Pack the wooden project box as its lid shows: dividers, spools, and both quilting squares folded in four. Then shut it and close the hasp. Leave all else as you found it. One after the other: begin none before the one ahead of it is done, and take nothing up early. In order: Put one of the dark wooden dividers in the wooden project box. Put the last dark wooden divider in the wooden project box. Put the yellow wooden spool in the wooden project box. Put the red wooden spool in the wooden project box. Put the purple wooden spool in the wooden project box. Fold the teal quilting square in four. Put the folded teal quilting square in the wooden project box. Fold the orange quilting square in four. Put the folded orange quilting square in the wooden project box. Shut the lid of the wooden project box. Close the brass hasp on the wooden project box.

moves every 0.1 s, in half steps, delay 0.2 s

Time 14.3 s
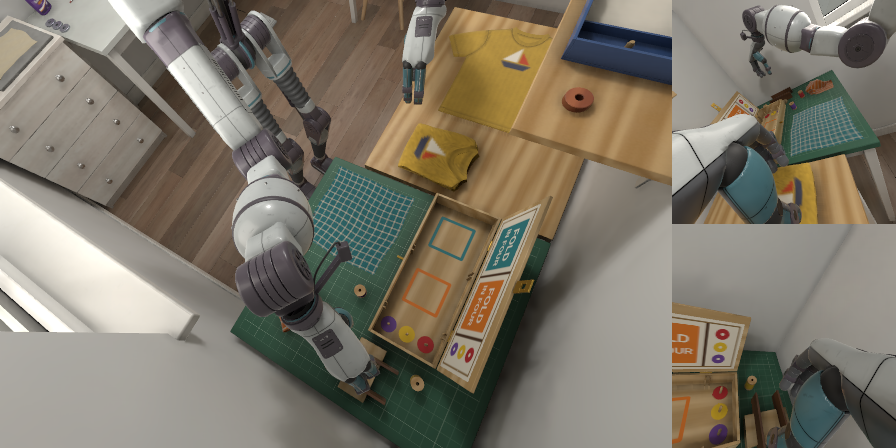C568 R481661249507600503543500410056t522519653i530596654m506596654e424666357 L522668403499600491515509598056t521480653i530404655m506404654e535653539

hold
hold
R498510498499512496500t500503500i500498500m500498500e482510500
R497522497500526492500t500506500i500494500m500495500e468522503
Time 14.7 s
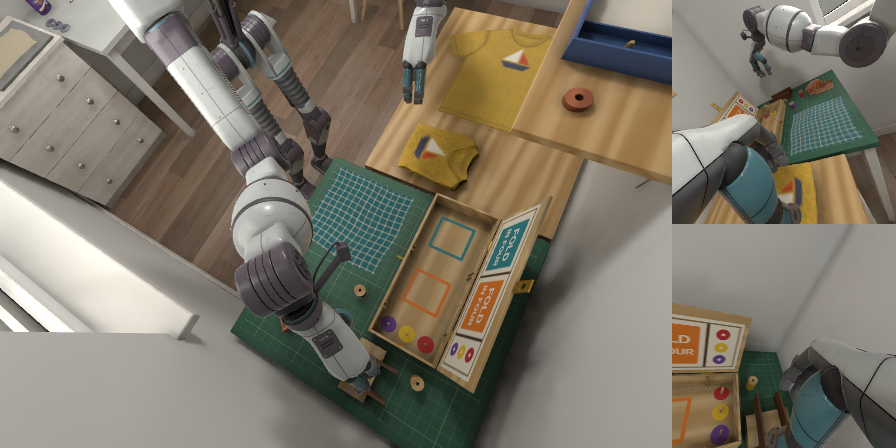C568 R481661249508600504543500410056t522519653i530596654m506596654e424666357 L522668403499600491515509598056t521480653i530404655m506404654e535653539

R495530497500532492500t500509500i500491500m500492500e464526506
R498530498500534490500t500511500i500490500m500490500e469526509
R500530498500534490500t500510500i500490500m500489500e469522509
R498532498500534490500t500502500i500496500m500496500e473520510
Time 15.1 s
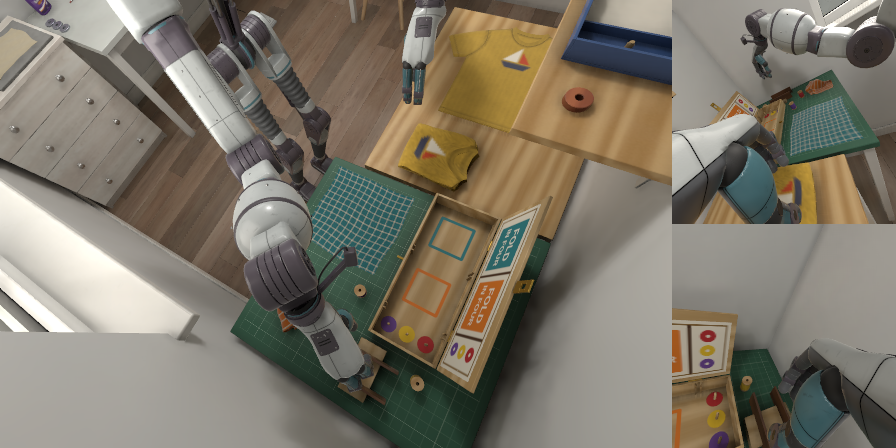C568 R481666248514599501523498403039t522528653i530587654m506588654e417671358 L522667403499600491515509598056t521480653i530404655m506404654e535653539

R498530498500534490500t500502500i500497500m500496500e487518517
R498530500500534490500m500499500e491518516
R500532500500536492500t501510497i500493498m500497499e484516510
R498530498498536492500t500501500i500499500m500499500e478512503
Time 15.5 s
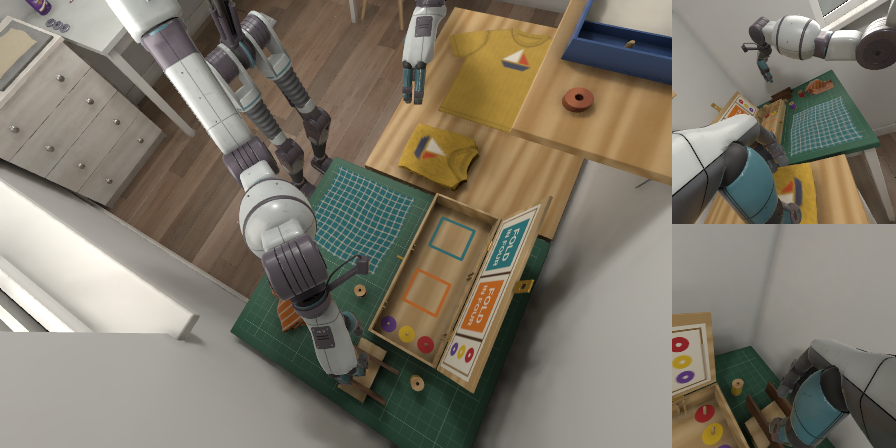C568 R481673248522598497498497400028t522533653i530581654m506581654e414675361 L522668403499600491515509598056t521480653i530404655m506404654e535652539

R500528498498534490500t500503500i500498500m500499500e482510504
R498532498500534490500t500510498i500494499m500497499e494510510
R498532500500534492500t499499501i500502501m500500501e498508509
R500528500500534492500i500504501m500501501e495504503
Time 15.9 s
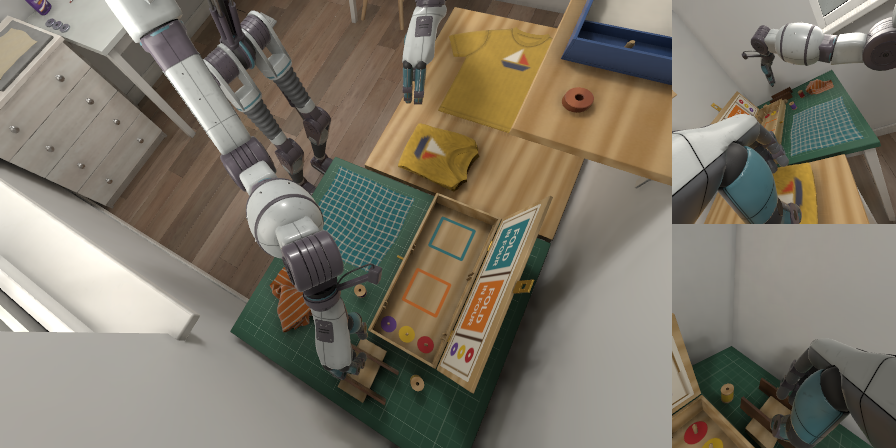C568 R481679247527596490472498404018t522539652i530577654m506580654e410677362 L522668403499600491515509598056t521480653i530404655m506404654e535653539

R500526500500530492500e501502504
R500522498501524494500
R500512500
R500504500498504500500
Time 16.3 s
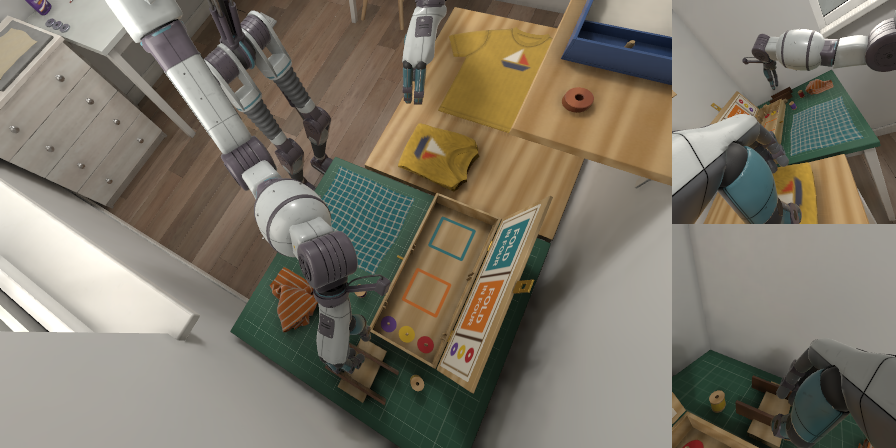C568 R481685247530594484452500412024t521536653i530581655m506580655e411678364 L522667403499600491515509598056t521480653i530404655m506404654e535653539

hold
R500500500500500500500
R502504498
R506524489
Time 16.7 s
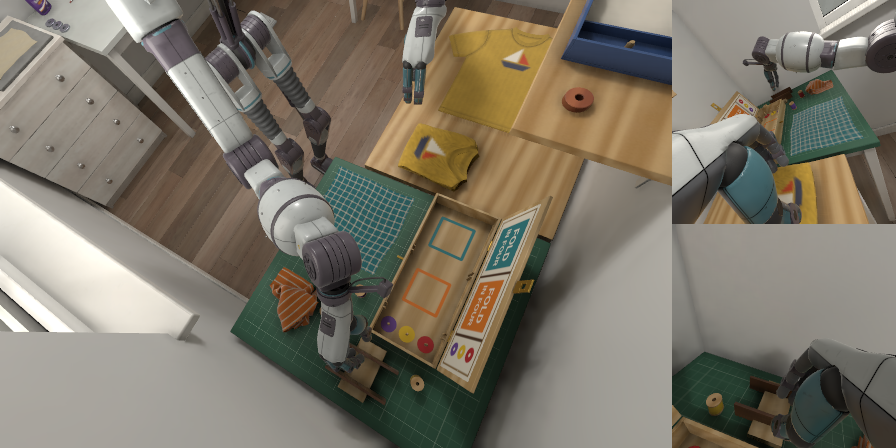C568 R481685247530594483450500413025t521536653i530581655m506580655e411678364 L522668403499600491515509598056t521480653i530404655m506404654e535653539

R510546479500502500500
R511560475
R511562477500502500500
R507558484
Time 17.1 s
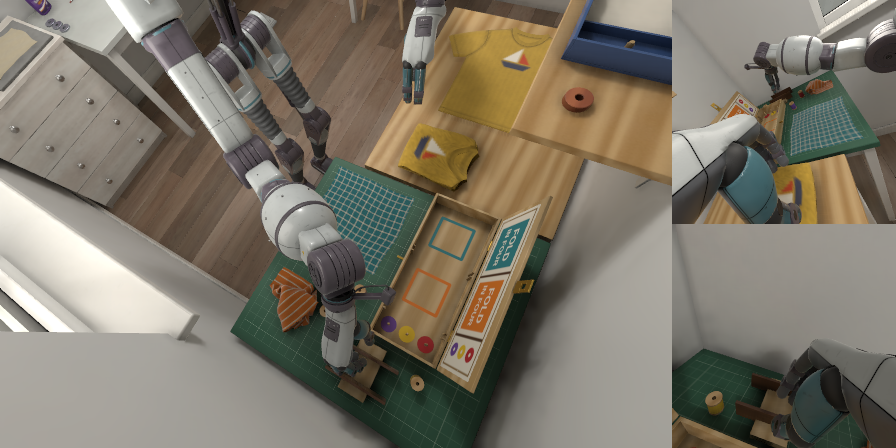C568 R482693243530594483450500413025t521535653i530581655m506580655e412677364 L522668403499600491515509598056t521480653i530404655m506404654e535653539

R504552491
R502544498
R500536500
R500520500
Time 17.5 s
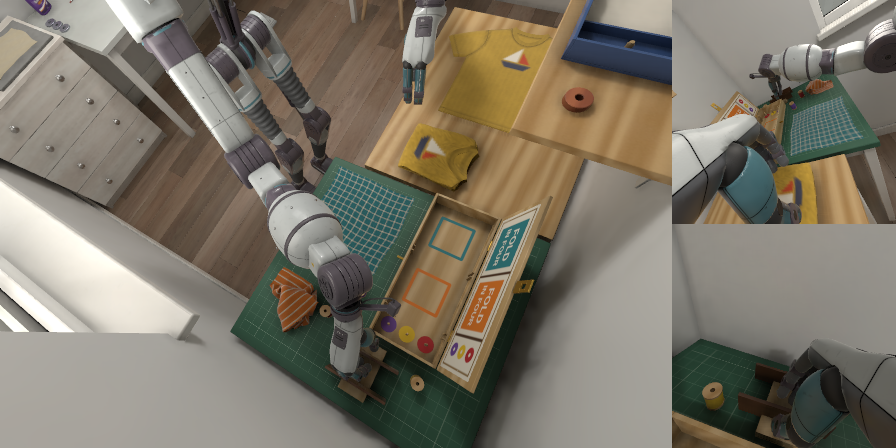C568 R484705241529594483449500414025t521535653i530581655m506580655e413678364 L522668403499600491515509598056t521480653i530404655m506404654e535653539

R500508500
hold
hold
Rt500505500i500496500m500496500
Rt500507500i500494500m500495500
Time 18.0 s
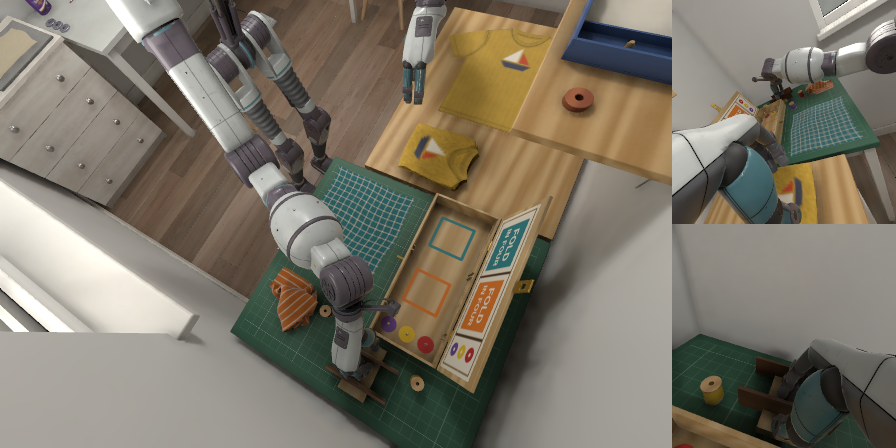C568 R484707241530594483449500414025t521535653i530581655m506580655e412678365 L522668403499600491515509598056t521480653i530404655m506404654e535653539

Ri500494500m500495500
Rt500506500i500494500m500495500
Rt500505500i500494500m500495500
Rt500505500i500494500m500495500
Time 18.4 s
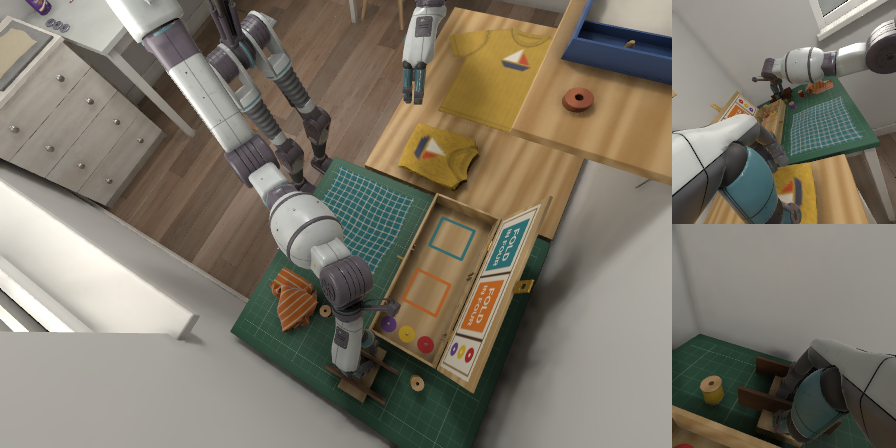C568 R484707241530594483449500414011t521543654i530574655m506574655e412678365 L522668403499600491515509598056t521480653i530404655m506404654e535653539

Rt500505500i500494500m500494500
Rt500502499i500498499m500499499
Rt501511496i500493497m500497498
Rt502520492i500488494m500494496
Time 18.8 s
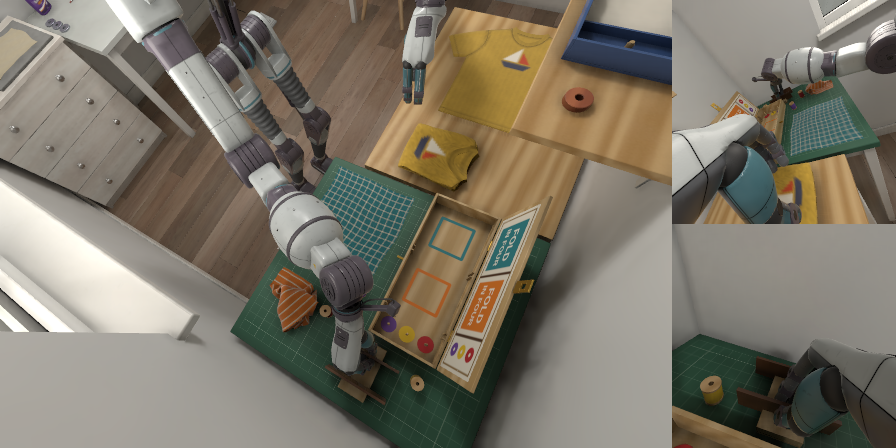C568 R483707241530594483449500414004t521546654i530569655m506570655e412678365 L522667403499600491515509598056t521480653i530404655m506404654e535653539

Rt503526490i499484493m500491496
Rt503524490
hold
Ri500484493
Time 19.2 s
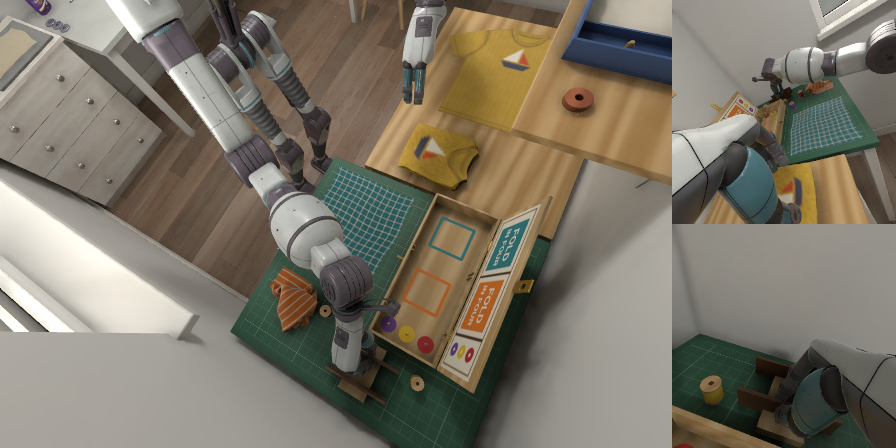C568 R484707241530594483449500414000t521548653i529568654m505570654e412678365 L522668403499600491515509598056t521480653i530404655m506404654e535653539

hold
hold
R500478500
R500452500
R503426503e505488487
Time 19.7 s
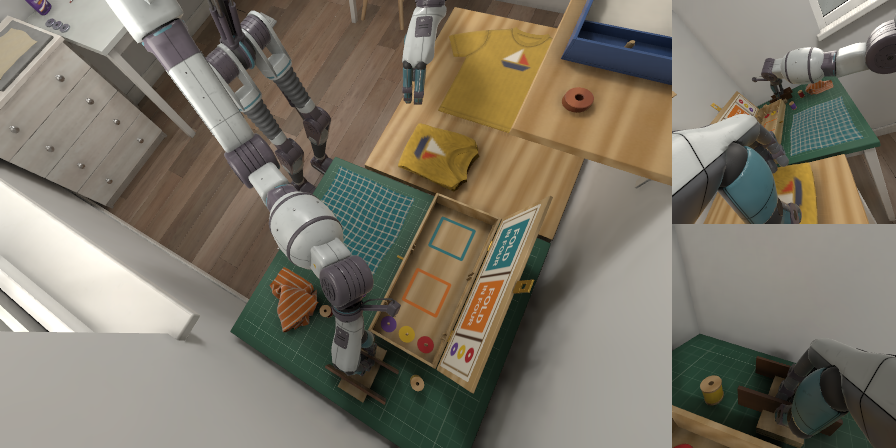C568 R483706241529594483449500414000t521549652i529568654m505570654e412678365 L522668403499600491515509598056t521480653i530404655m506404654e535653539

R509420512e505486485
R533438538e499492488
R557468565e505500503
R569494583e502506508
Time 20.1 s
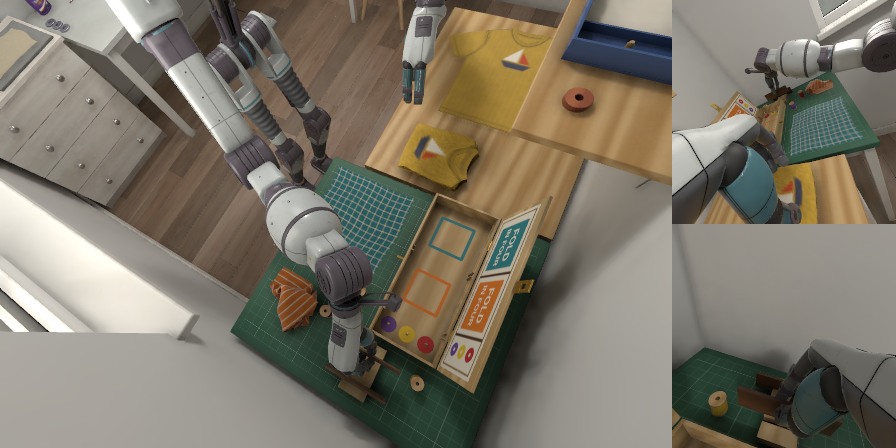C568 R486691244530594482449500414000t521549652i529568654m505570654e413676362 L522667403499600491515509598056t521480653i530404655m506404654e535652539

R574496586500502500500e500502502
R574500586e507498503
R574502586e513496503
R574502586e516492501
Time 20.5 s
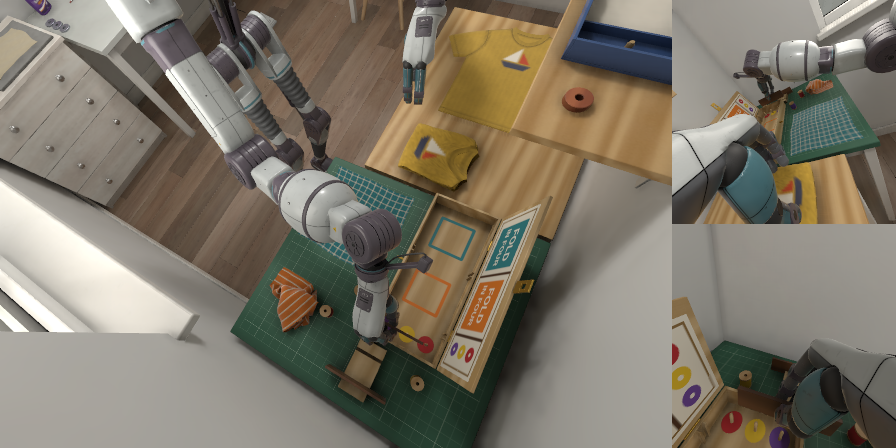C568 R501690262529594481448499415000t521549652i529568654m505570654e414677363 L522668403499600491515509598056t521480653i530404655m506404654e535653539

R572502587e515488495
R574500586e528490506
R574500584502500500500e544494523
R571504583e550498534
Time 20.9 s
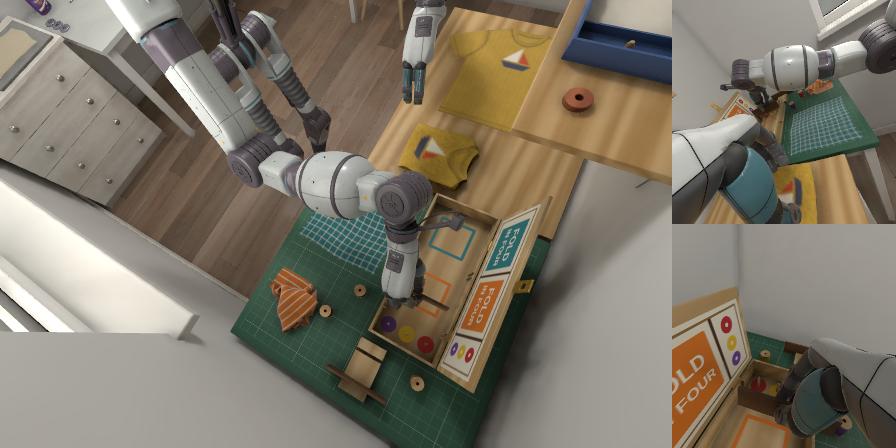C568 R517690280529594481448499415000t521549652i529568654m505570654e418675364 L522667403499600491515509598056t521480653i530404655m506404654e535652539

R565506574e546498535
R549508557e537498527
R533506538
R516502519
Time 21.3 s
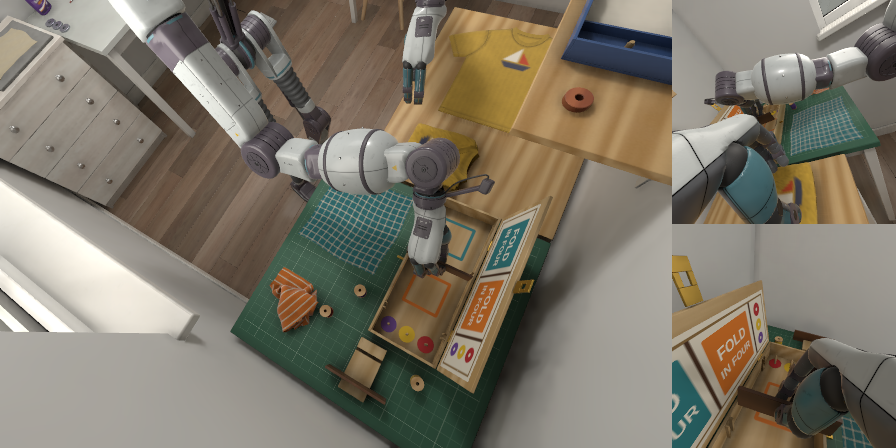C568 R530691295529594482448500415000t521549652i529568654m505570654e427675371 L522668403499600491515509598056t521480653i530404655m506404654e535653539

hold
R500500498
hold
hold
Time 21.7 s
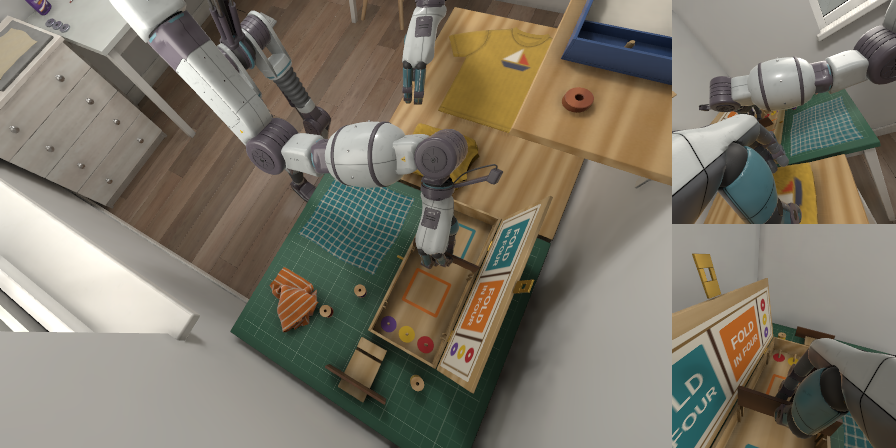C568 R532692297529594482448500415000t521549652i529568654m505570654e428675372 L522667403499600491515509598056t521480653i530404655m506404654e535653539

hold
R497502497497500497500
R497502495494498491500
R495502497494498489500
R494502501494500489500t502522491m501491495
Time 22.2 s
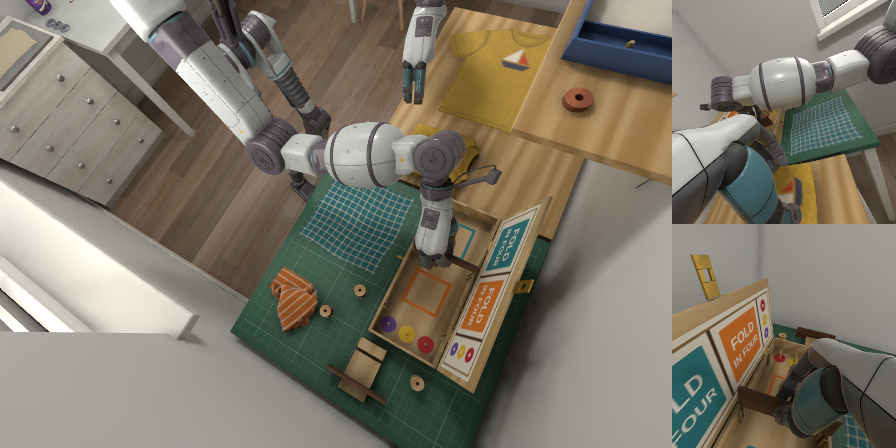C568 R532692296532593480448500414000t521549652i529568654m505570654e427676372 L522668403499600491515509598056t521480653i530404655m506404654e535653539

R496506501
R500510500
R500512500
R498514502
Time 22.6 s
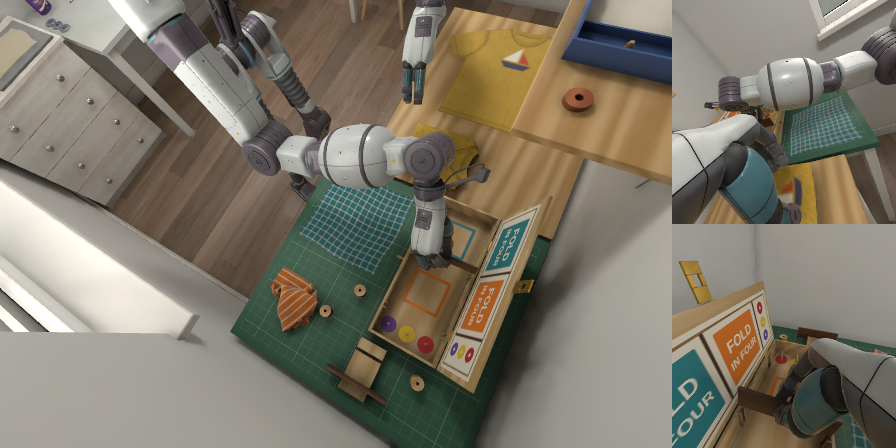C568 R532693296536590478448500414000t521548652i529568654m505570654e424678373 L522667403499600491515509598056t521480653i530404655m506404654e535653539

R498508502
R498504502
R497504503
R498506500500500502500
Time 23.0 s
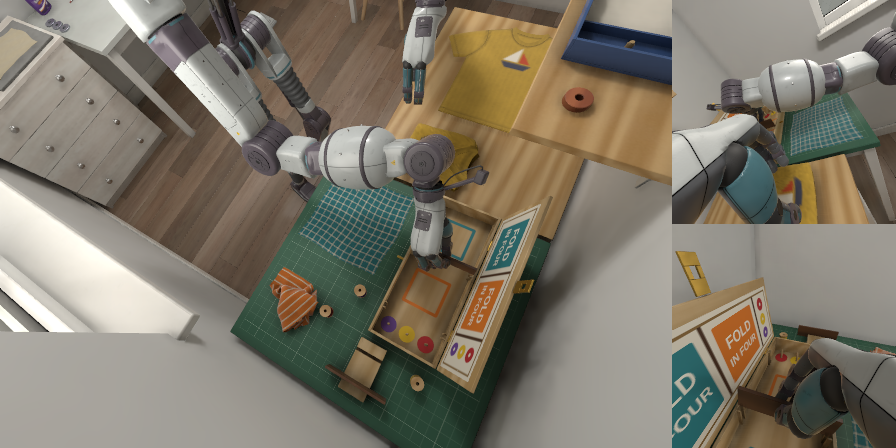C568 R531695297536590478448500414000t521548652i529568654m505570654e423679374 L522667403499600491515509598056t521480653i530404655m506404654e535653539

R500506500503500505500
R500508500504500507500
R500508500504500507500
R500510498504500507500
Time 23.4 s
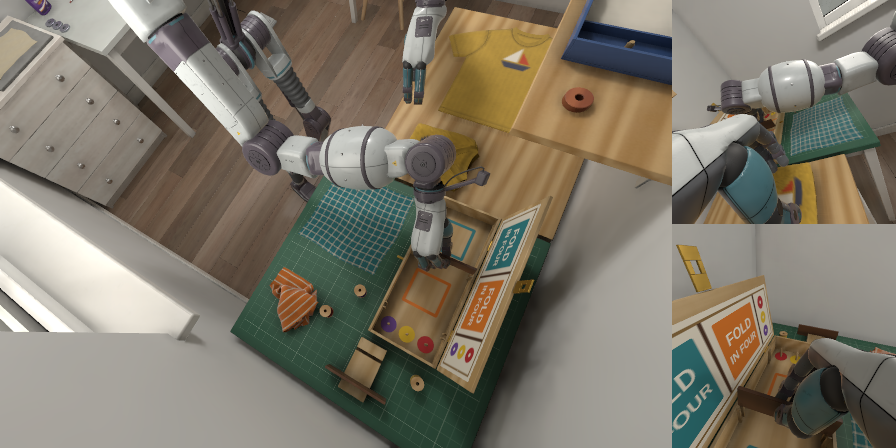C568 R532696297534592479449499414000t521548652i530568654m505570654e424678374 L522668403499600491515509598056t521480653i530404655m506404654e535653539

R500510498503500505500
R500512500503500503500
R500508500
hold
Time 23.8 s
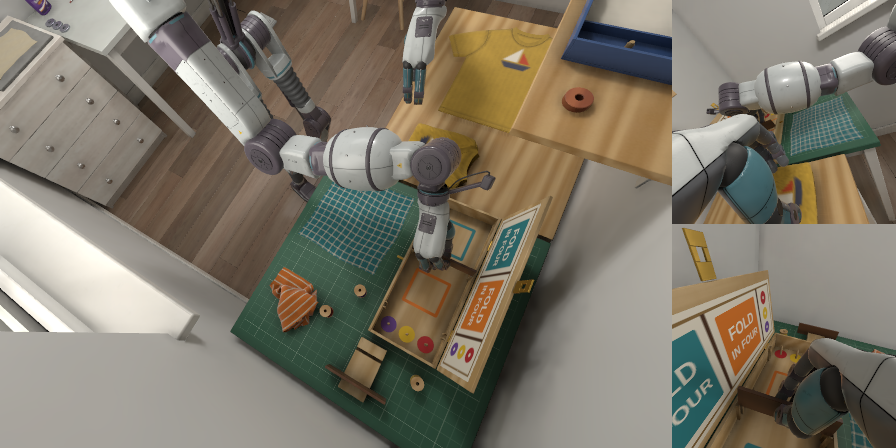C568 R532698296531593481449499414000t521548653i530568654m506570654e426677373 L522668403499600491515509598056t521480653i530404655m506404654e535653539

hold
R500510500500500502500
R500522500
R500530500
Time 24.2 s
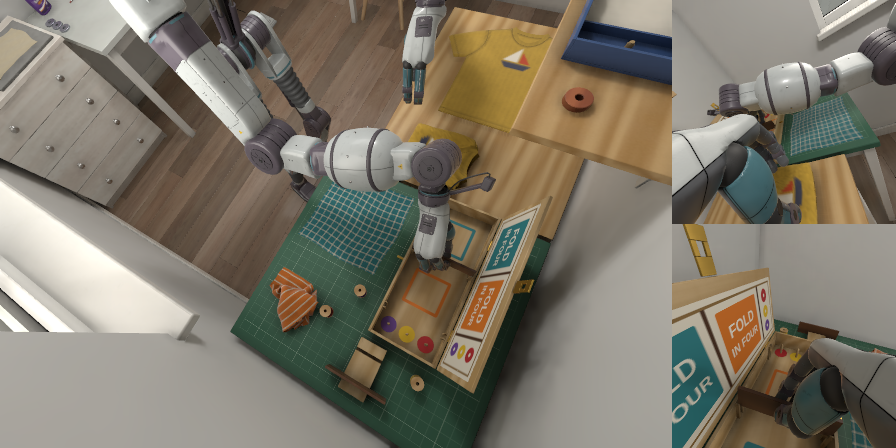C568 R532699296530594481449499414000t521548653i530568654m506570654e427677374 L522667403499600491515509598056t521480653i530404655m506404654e535653539

R500530500
R500526500
R500522500e496502499
R500516500e495500497
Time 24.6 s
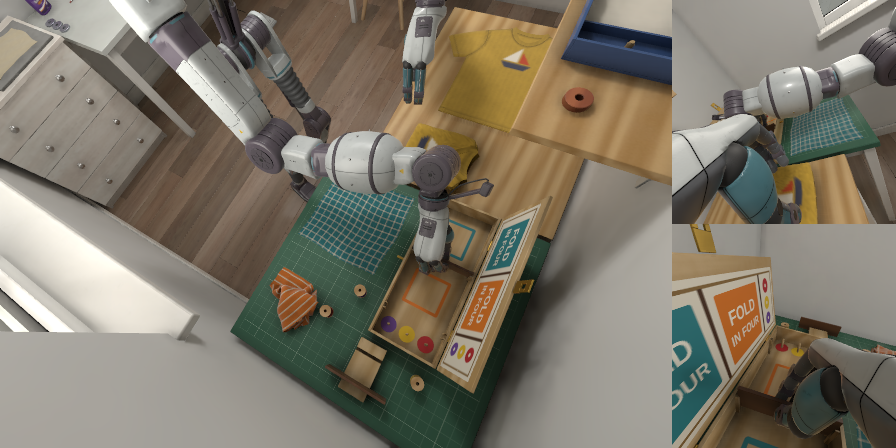C568 R532705296529594482449499414000t521548652i530568654m506570654e426678375 L522668403499600491515509598056t521480653i530404655m506404654e535653539

R500510500
R500504500
hold
hold
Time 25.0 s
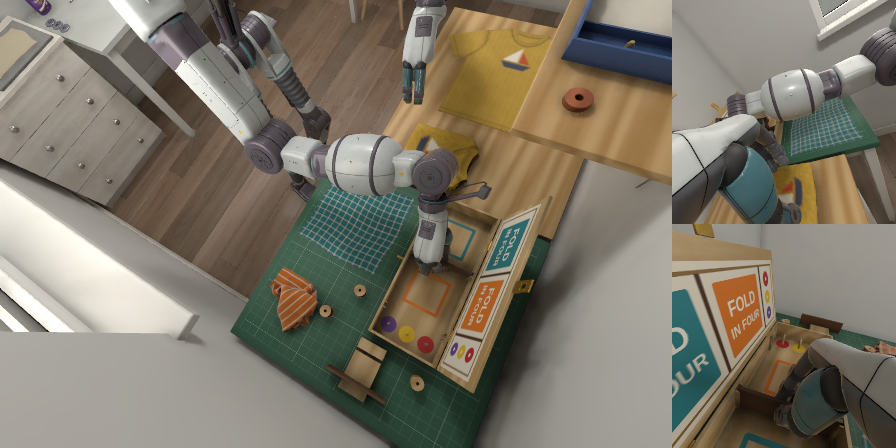C568 R532708296529594482449499414000t521548652i530568654m506570654e426678374 L522668403499600491515509598056t521480653i530404655m506404654e535652539

Rt501517494i500487496m501494498
Rt500506498i500496498m500498499
Rt500499500i500500499m500500499
Ri499501500m500501500
Rm500501500
Rt500500499i500501500m500501500
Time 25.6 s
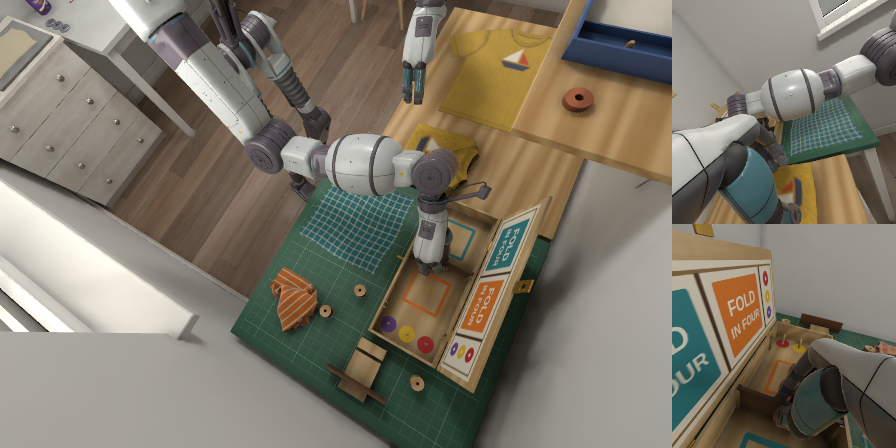C568 R532708296530594482449499414004t521546653i530570654m506571654e426678374 L522668403499600491515509598056t521480653i530404655m506404654e535652539

Rt500497500i500502500m500503500
Rt500492500i500507499m500506500
Rt500489501i500510500m500508501
Rt501492500i500508500m500506500
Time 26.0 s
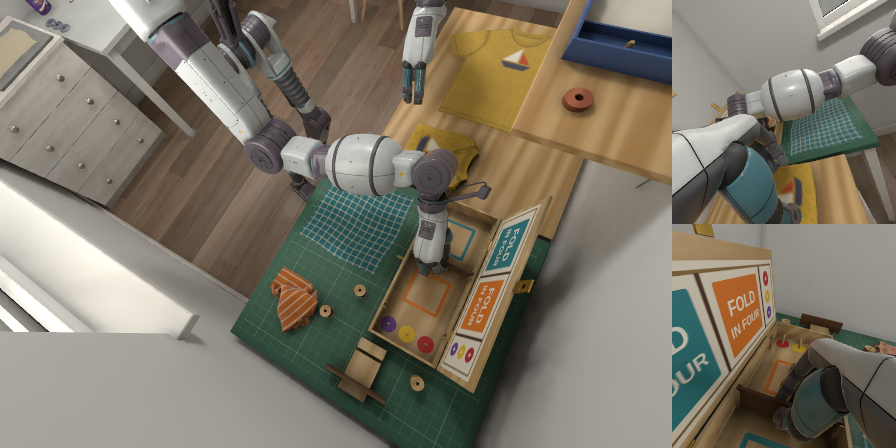C568 R532708296530594482449499414010t521543653i529573654m506574654e426678374 L522668403499600491515509598056t521480653i530404655m506404654e535652539

Rm500503500
Rt500499500
hold
hold
R500496500
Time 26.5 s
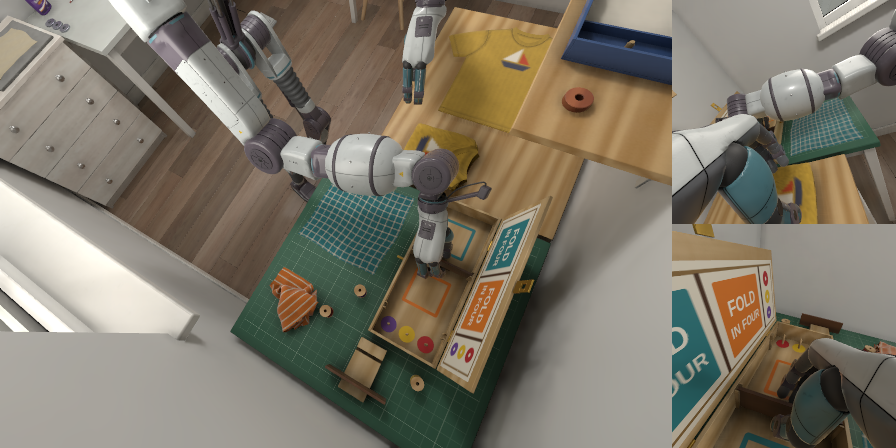C568 R532708296530594482449499414025t521535653i529581654m506580654e425678374 L522668403499600491515509598056t521480653i530404655m506404654e535652539

R500474500
R500450500
R494436493
R484438483
R462454457e480490465
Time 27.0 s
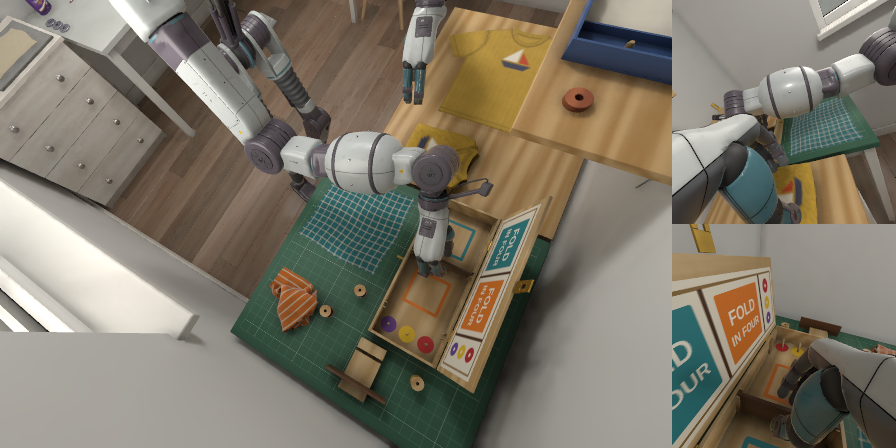C568 R532701296530594481449499414025t521535653i529581654m506580654e426677373 L522667403499600491515509598056t521480653i530404655m506404654e535652539

R442474431e462494457
R428488415e451498455
R426490414502500500500e450498460
R426490414e450494460
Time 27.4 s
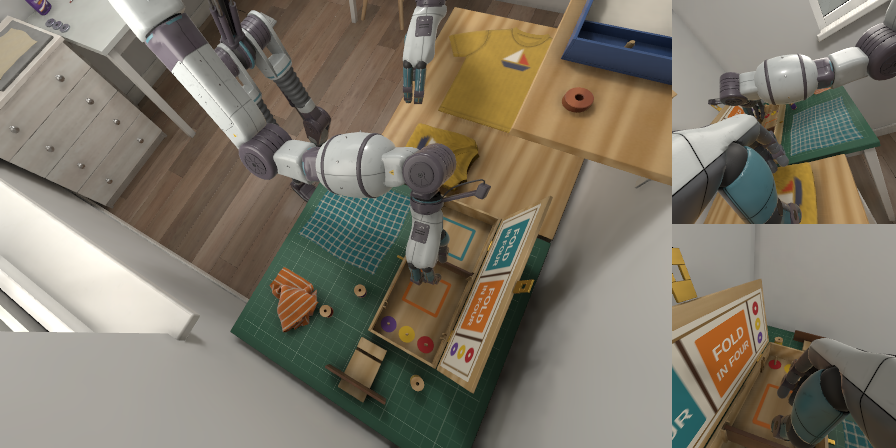C568 R523692286529594481449499414025t521535653i529581654m506580654e420675365 L522668403499600491515509598056t521480653i530404655m506404654e535653539

R426490414e452492459
R426490414e453490461
R426492414e455488463
R426488412e457484462
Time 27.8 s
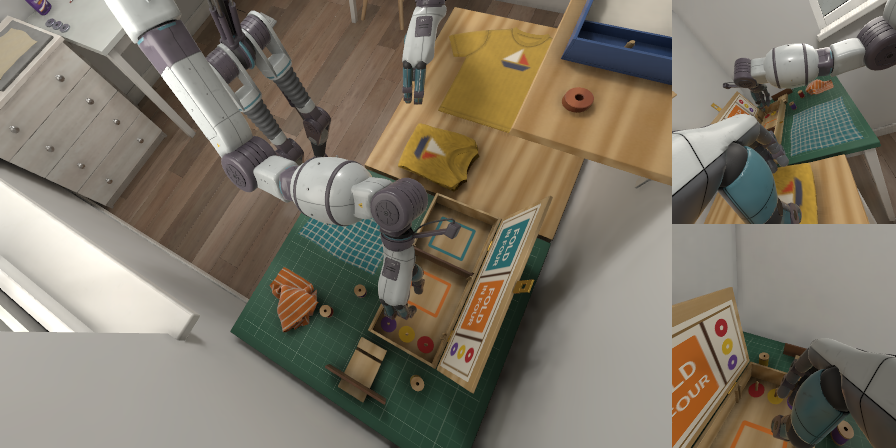C568 R507690268529594482449500414025t521535653i529581654m506580654e409674357 L522668403499600491515509598056t521480653i530404655m506404654e535653539

R426492414500500500500e457484462
R426490416e459482464
R428488415e462480465
R431490417e464478467
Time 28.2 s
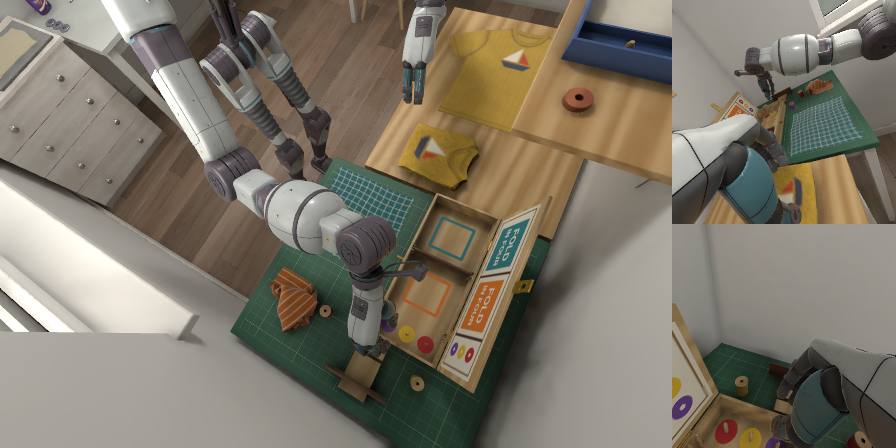C568 R491688249529594483449500414025t521535653i529581654m506580654e400670349 L522668403499600491515509598056t521480653i530404655m506404654e535653539

R434494424e469480470
R448494442e476484476
R467494462
R484498483
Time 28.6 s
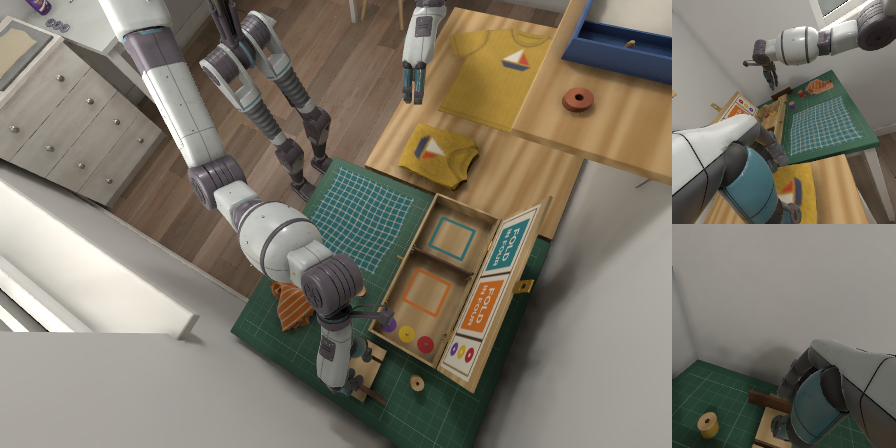C568 R477686233530594483449500414025t521535653i529581654m506580654e394666343 L522668403499600491515509598056t521480653i530404655m506404654e535653539

hold
hold
hold
R503524493
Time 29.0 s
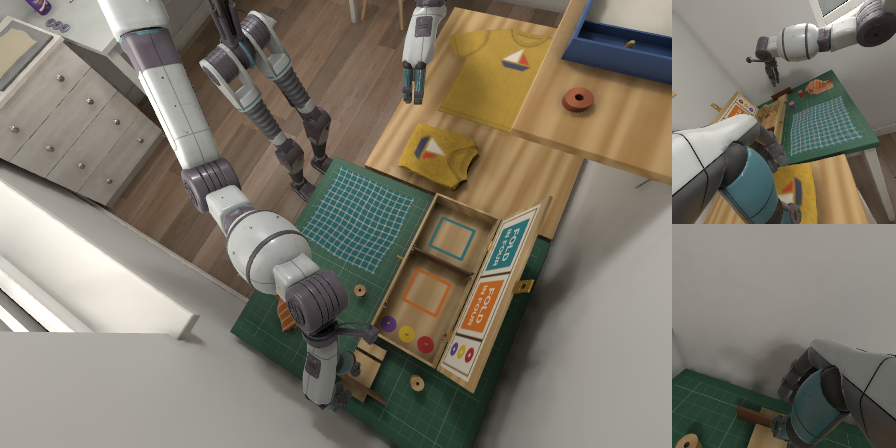C568 R474686229530594483449500414025t521535653i529581654m506580654e393665342 L522668403499600491515509598056t521480653i530404655m506404654e535653539

R505548485
R506564482
R507562484
R504558491
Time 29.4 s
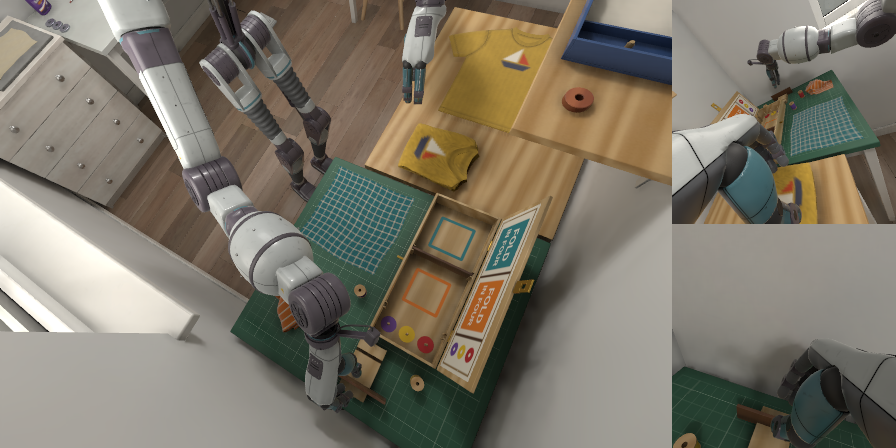C568 R474692227529594483449500414025t521535653i529581654m506580654e395665343 L522668403499600491515509598056t521480653i530404655m506404654e535653539

R501550496
R500542498
R500536500
R500522500500500500500
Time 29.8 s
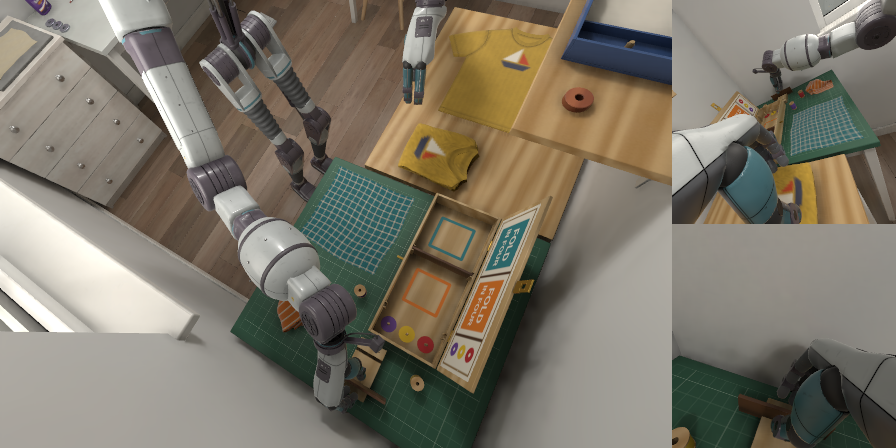C568 R475704225529594483449500414025t521535653i529581654m506580654e396667344 L522668403499600491515509598056t521480653i530404655m506404654e535653539

hold
hold
hold
Rt500502500i501499500m500499500
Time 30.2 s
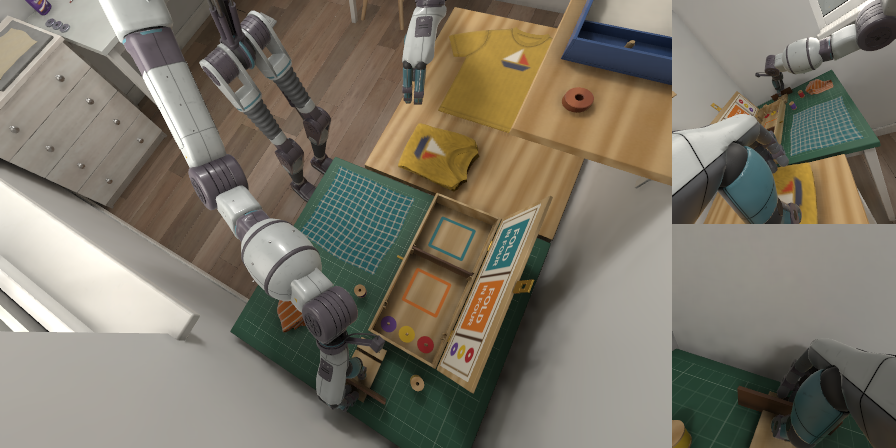C568 R475707225529594483449500414025t521535653i530581654m506580654e396667345 L522668403499600491515509598056t521480653i530404655m506404654e535653539

Rt500505500i501496500m500496500
Ri500496500
Rt500504500i500496500m500496500
Rt500504500i500496500m500496500
Rt500504500i500496500m500496500
Rt500504500i500496500m500495500
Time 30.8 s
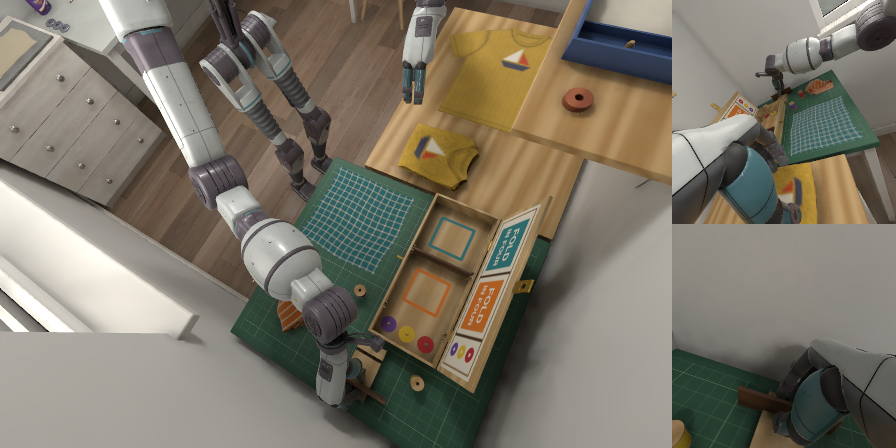C568 R475707225529594483449500414015t521540653i530576654m506576654e396667345 L522668403499600491515509598056t521480653i530404655m506404654e535653539

Rt500504500i500496500m500495500
Rt500504500i500496500m500495500
Rt500502500i500495500m501500500
Rt500499500i500495500m500501500
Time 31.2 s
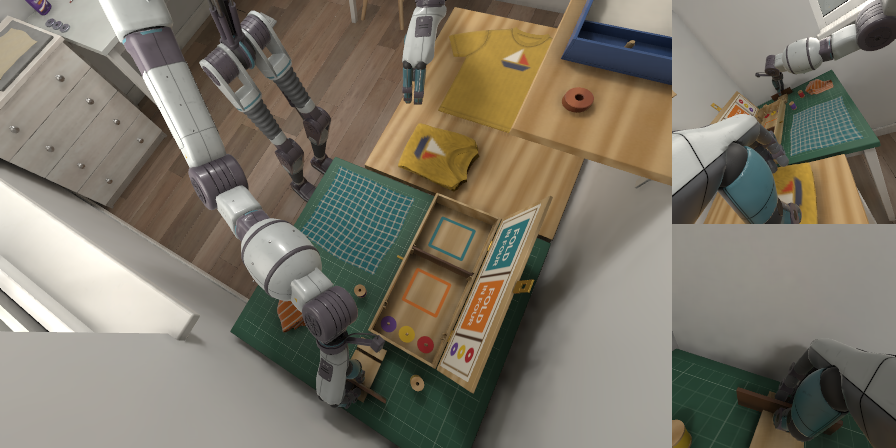C568 R475707225529594483449500414006t521545653i530571655m506570655e396667345 L522668403499600491515509598056t521480653i530404655m506404654e535653539

Ri500497500
Rt501511497i500495498m500495499
Rt502521493i499490495m500492497
Rt503528489i499486493m501490495
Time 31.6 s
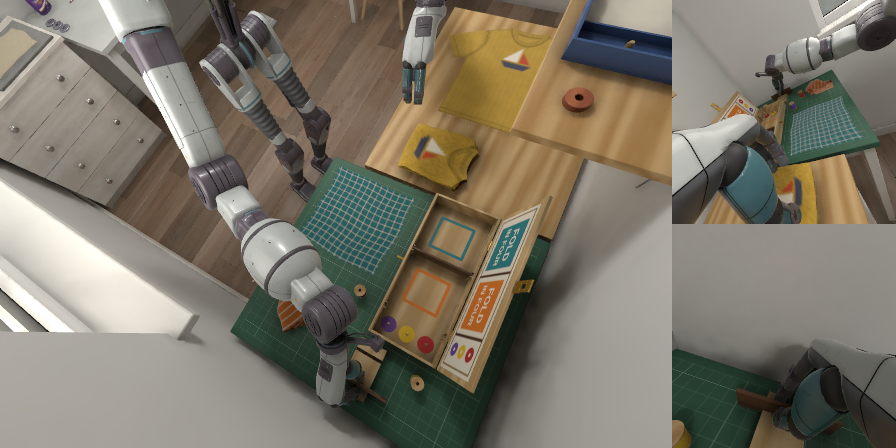C568 R475707225529594483449500414005t521544654i530568655m506571655e396667345 L522668403499600491515509598056t521480653i530404655m506404654e535653539

R500498502t503525490i499485493
R500478502m501491496e492494493
R500452500
R504426501
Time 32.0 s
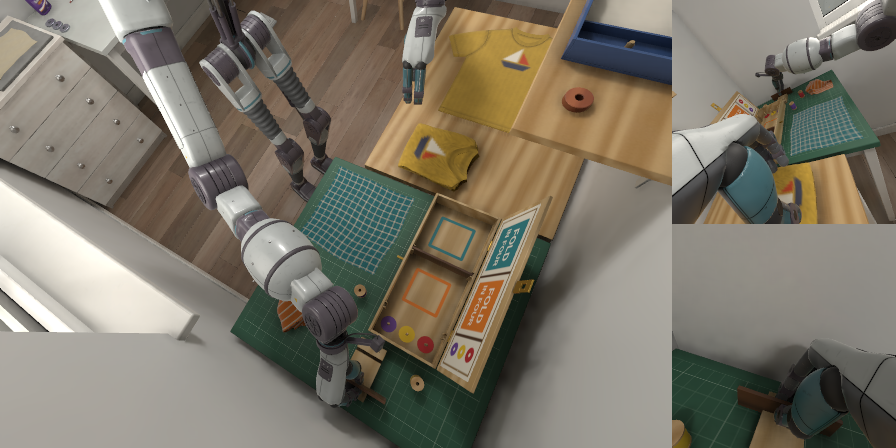C568 R475707226529594483449500414000t522548653i530568654m506569654e396667344 L522668403499600491515509598056t521480653i530404655m506404654e535653539

R511420512
R539438537
R565468562
R582494576e542512524
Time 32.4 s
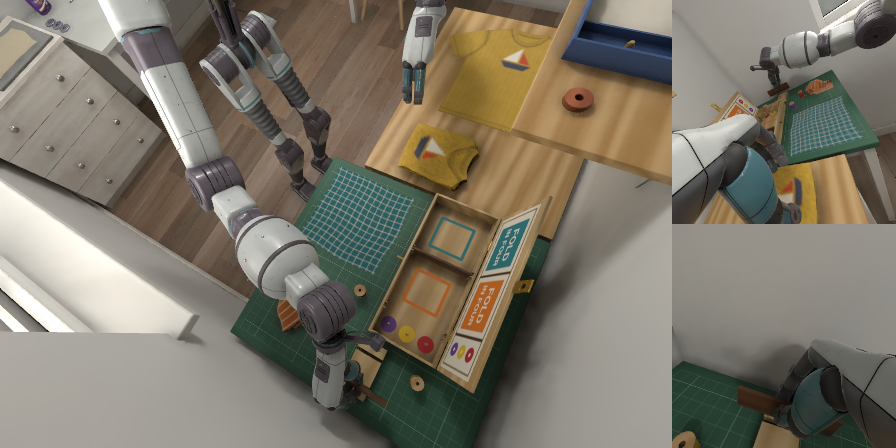C568 R477692227530594482449500414000t522548653i530568654m506569655e397665343 L522667403499600491515509598056t521480653i530404655m506404654e535652539

R584498578e544510525
R582500578500502500500e549510528
R581502579e552510532
R576506576e550508532
